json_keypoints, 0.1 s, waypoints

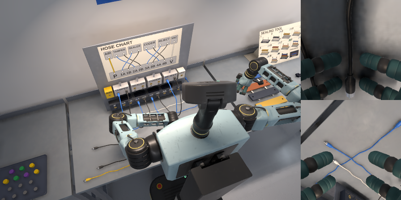R 332 -458 222, 10 12 -99, -77 64 0, 40, tips 19 -28 112, 19 28 113, -19 28 112, -19 -28 113. L 279 -2 -7, 0 2 -100, 100 -8 0, 20, tips 19 17 109, 19 -18 109, -19 -19 109, -19 19 109. Base. Camera -203 256 1115, 58 -17 -80, -32 -95 -4
{"right": {"points": [320.6, -472.8, 340.3, 355.1, -477.9, 221.6, 309.0, -439.1, 221.8], "thumb": [18.6, -28.2, 112.5], "index": [18.6, 28.2, 112.6], "middle": [-18.6, 27.9, 112.3], "ring": [-18.6, -28.4, 112.6]}, "left": {"points": [279.2, -4.1, 112.9, 298.6, -3.3, -7.2, 259.1, 0.1, -7.0], "thumb": [18.6, 17.5, 108.9], "index": [18.6, -18.3, 109.0], "middle": [-18.6, -18.7, 108.9], "ring": [-18.6, 18.6, 108.8]}, "base": [0.0, 0.0, 0.000]}

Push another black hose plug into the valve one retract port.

{"right": {"points": [320.9, -472.2, 340.4, 355.3, -477.2, 221.7, 309.4, -438.7, 221.9], "thumb": [18.6, -28.4, 112.4], "index": [18.6, 28.4, 111.9], "middle": [-18.6, 28.2, 112.4], "ring": [-18.6, -28.5, 112.1]}, "left": {"points": [279.1, -3.3, 108.5, 294.5, -2.6, -11.5, 263.9, 0.1, -11.5], "thumb": [18.6, 12.5, 108.9], "index": [18.6, -13.3, 109.0], "middle": [-18.6, -13.7, 108.9], "ring": [-18.6, 13.6, 108.8]}, "base": [0.2, -0.5, 0.000]}
